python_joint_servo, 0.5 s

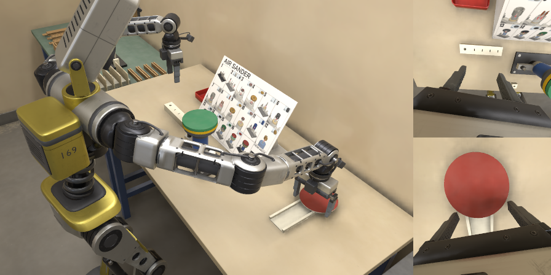R joints 74 61 -85 52 89 -78 -8, 483 -534 30, 0 0 -100, -1 -100 0, 110. L joints 99 34 -86 87 97 -99 35, 486 150 221, 0 0 -100, -34 -94 0, 70. Torso joints 438. Base. Camera -330 -886 934, 55 57 -62, 72 -69 0
right.servo_j([1.295, 1.058, -1.488, 0.915, 1.558, -1.365, -0.134])
right.gripper.move(0.110)
left.servo_j([1.727, 0.587, -1.508, 1.527, 1.698, -1.727, 0.606])
left.gripper.move(0.070)
torso.move(0.438)
base.move(0.000, 0.000, 0.000)

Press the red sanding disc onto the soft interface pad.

right.servo_j([1.281, 1.027, -1.484, 0.865, 1.561, -1.355, -0.153])
right.gripper.move(0.107)
